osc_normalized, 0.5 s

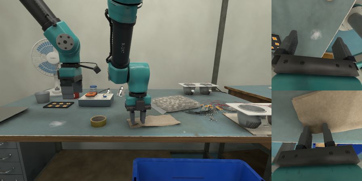R 676 -10 28, 0 0 -100, 71 -71 0, 30. L 560 230 132, 0 0 -100, -82 -57 0, 90. Camera 223 -285 277, 82 52 -23, 53 -85 1

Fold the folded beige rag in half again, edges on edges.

[0.064, 0.145, 0.018, 0.000, 0.000, 0.000, 0.49, 0.000, 0.000, 0.000, 0.000, 0.000, 0.000, -0.92]
